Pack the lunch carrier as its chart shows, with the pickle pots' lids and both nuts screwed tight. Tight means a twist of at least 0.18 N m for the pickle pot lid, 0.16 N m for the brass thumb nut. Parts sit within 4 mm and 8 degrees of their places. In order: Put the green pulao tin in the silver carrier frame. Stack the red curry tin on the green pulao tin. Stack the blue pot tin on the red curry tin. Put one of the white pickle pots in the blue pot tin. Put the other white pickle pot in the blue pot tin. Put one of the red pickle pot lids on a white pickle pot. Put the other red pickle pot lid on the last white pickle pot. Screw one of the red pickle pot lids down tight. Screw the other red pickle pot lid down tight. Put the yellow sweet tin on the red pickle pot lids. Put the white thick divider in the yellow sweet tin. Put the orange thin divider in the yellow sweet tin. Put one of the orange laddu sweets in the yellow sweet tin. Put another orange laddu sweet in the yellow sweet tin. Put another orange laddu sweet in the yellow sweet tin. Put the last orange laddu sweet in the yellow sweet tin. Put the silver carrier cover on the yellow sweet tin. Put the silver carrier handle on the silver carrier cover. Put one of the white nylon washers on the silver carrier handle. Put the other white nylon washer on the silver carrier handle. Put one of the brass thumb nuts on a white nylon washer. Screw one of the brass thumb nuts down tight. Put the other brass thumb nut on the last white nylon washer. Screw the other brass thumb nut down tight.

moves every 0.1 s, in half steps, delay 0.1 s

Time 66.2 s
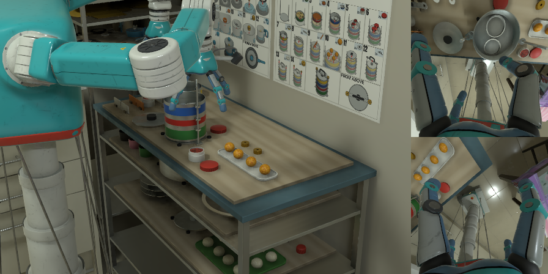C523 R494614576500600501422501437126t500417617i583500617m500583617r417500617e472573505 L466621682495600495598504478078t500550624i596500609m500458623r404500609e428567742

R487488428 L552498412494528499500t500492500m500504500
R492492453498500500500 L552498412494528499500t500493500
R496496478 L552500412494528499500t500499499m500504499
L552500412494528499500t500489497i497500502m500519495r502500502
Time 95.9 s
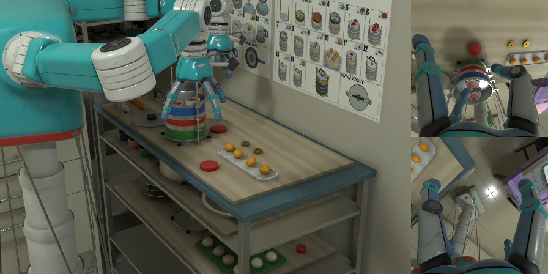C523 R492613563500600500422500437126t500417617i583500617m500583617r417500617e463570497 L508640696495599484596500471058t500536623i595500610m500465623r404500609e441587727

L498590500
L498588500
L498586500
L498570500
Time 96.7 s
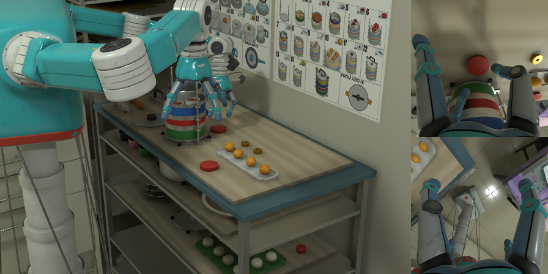C523 R492613563500600500422500437126t500417617i583500617m500583617r417500617e463570497 L508667696495599484596500471058t500536623i595500610m500465623r404500609e441601722

L498496500
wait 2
L500512496
L501528492
L501536494
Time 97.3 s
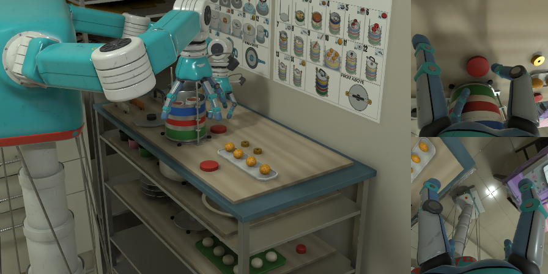C523 R492613563500600500422500437126t500417617i583500617m500583617r417500617e463570497 L508671695495599484596500472058t500536623i595500610m500465623r404500609e441603720

L500536498
L500532500
L498526498
L498514500
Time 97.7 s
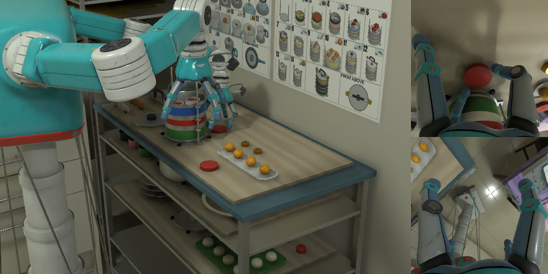C523 R492613563500600500422500437126t500417617i583500617m500583617r417500617e463570497 L508679695495599484596500472058t500536623i595500610m500465623r404500609e442607716

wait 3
Lt500495500m500505500
hold
Lt500495500
Lt500499500m500501500
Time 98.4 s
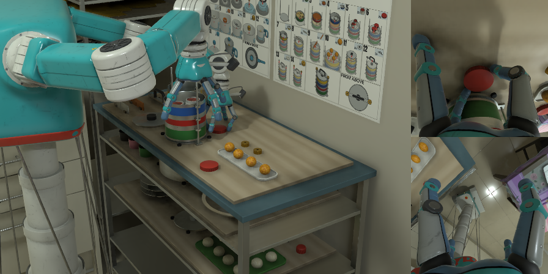C523 R492613563500600500422500437126t500417617i583500617m500583617r417500617e463570497 L508680695495599484596500472052t500532623i595500610m500467623r404500609e442607716

Lt500496499i501500499m500506499
Lt500493498i498500501m500511497r503500503
L498486498t500491497i495500504m500513496r506500505
L498470498t500491497i494500505m500513496r506500505
L498458500i495500504r506500505
L498458500i497500502r505500504
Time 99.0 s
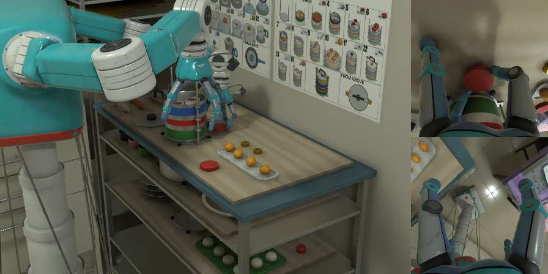C523 R492613563500600500422500437126t500417617i583500617m500583617r417500617e463570497 L508676695495599484596500471049t500531623i588500615m500469623r409500613e441605719

L498468500i497500502r505500504
L500482500
Li498500501r503500502
hold
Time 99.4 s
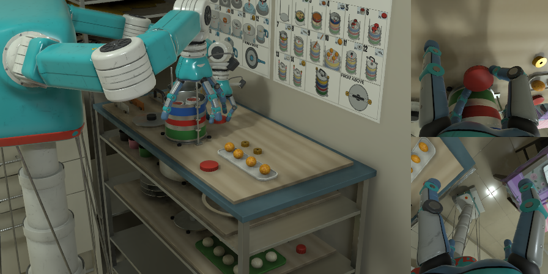C523 R492613563500600500422500437126t500417617i583500617m500583617r417500617e463570497 L508671695495599484596500472049t500531623i585500617m500469623r414500617e441603720

Li498500501
L498484500i497500502r501500500
L498462500
L498436500i497500502r502500501
